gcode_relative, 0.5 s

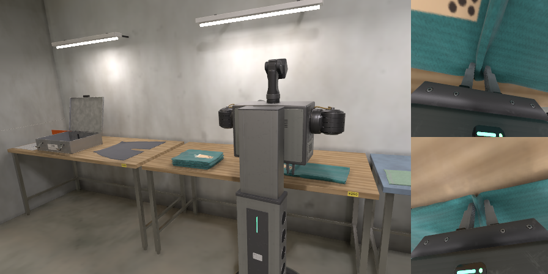R 624 -2 16, 1 0 -100, -3 -100 0, 22. L 405 4 16, 1 0 -100, -2 -100 0, 22. Base. Camera -1199 -413 646, 82 53 -23, 54 -84 -6

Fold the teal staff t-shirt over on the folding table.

T1 G91 G1 X0.1 Y8.1 Z0.1 A0.3 B0.1 C0.2 S7.6
T2 G91 G1 X0.2 Y7.6 Z-0.3 A0.3 B-0.1 C0.0 S7.3
